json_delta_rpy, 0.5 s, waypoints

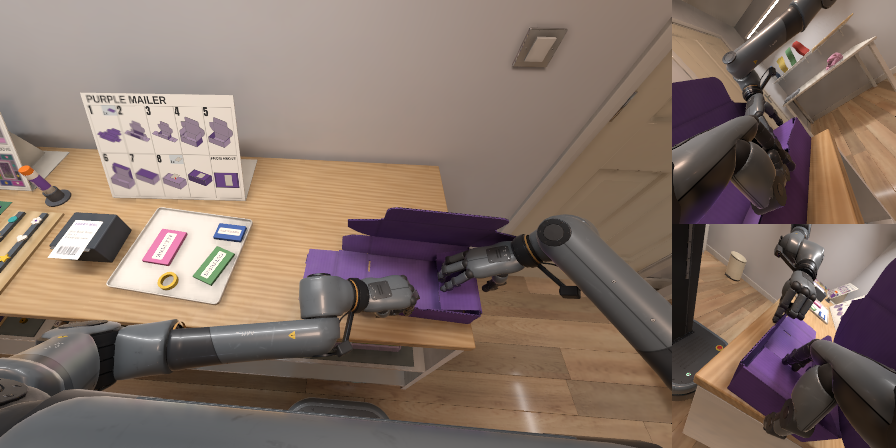R 422 -279 890, 0 0 -100, 4 100 0, 80, tips 17 9 124, 29 104 124, 6 106 125, -17 95 121. L 355 -127 892, 13 -42 -90, -27 86 -44, 0, tips 23 -44 81, 23 -47 124, 6 -44 75, -13 -40 67. Base. Camera 123 5 1504, 59 5 -81, 8 -100 0

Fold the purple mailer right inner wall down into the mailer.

{"right": {"position": {"x": 1.4, "y": 3.9, "z": -0.2}, "rotation": {"roll": -0.1, "pitch": 0.0, "yaw": 0.0}, "grip": 0.35, "thumb": {"thumb_x": 1.0, "thumb_y": 30.6, "thumb_z": -4.4}, "index": {"index_x": -1.6, "index_y": -20.8, "index_z": 2.7}, "middle": {"middle_x": 0.0, "middle_y": -14.3, "middle_z": 0.6}, "ring": {"ring_x": -0.2, "ring_y": -1.5, "ring_z": 0.9}}, "left": {"position": {"x": 0.0, "y": 0.2, "z": -0.1}, "thumb": {"thumb_x": 0.1, "thumb_y": -0.4, "thumb_z": -0.1}, "index": {"index_x": 0.2, "index_y": 1.2, "index_z": -0.4}, "middle": {"middle_x": 0.0, "middle_y": 0.0, "middle_z": -0.1}, "ring": {"ring_x": 0.1, "ring_y": 0.0, "ring_z": -0.1}}}
